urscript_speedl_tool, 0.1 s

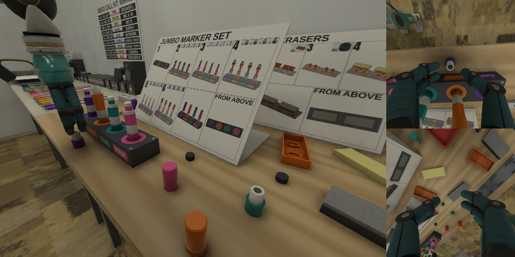R 313 -38 168, 1 100 0, 2 0 -100, 39, tips 0 -29 145, 12 28 146, -12 28 146. L -284 143 343, 0 100 0, -69 0 73, 40, tips 0 29 146, 12 -28 147, -12 -28 147. Base. Head 40 25. Camera 204, 0 42 91, 100 0 0

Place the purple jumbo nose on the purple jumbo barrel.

speedl(in_tool([0.000, 0.000, 0.000, 0.00, 0.00, 0.00]), a=5) # right
rq_move(175) # right
set_thumb([0.000, 0.000, 0.000]) # right
set_index([0.000, 0.000, 0.000]) # right
set_middle([0.000, 0.000, 0.000]) # right
speedl(in_tool([0.000, 0.001, 0.090, 0.00, 0.00, 0.00]), a=5) # left
rq_move(173) # left
set_thumb([0.000, 0.000, 0.000]) # left
set_index([0.000, 0.000, 0.000]) # left
set_middle([0.000, 0.000, 0.000]) # left
set_base([0.000, 0.000, 0.00])
set_head([0.00, 0.00])
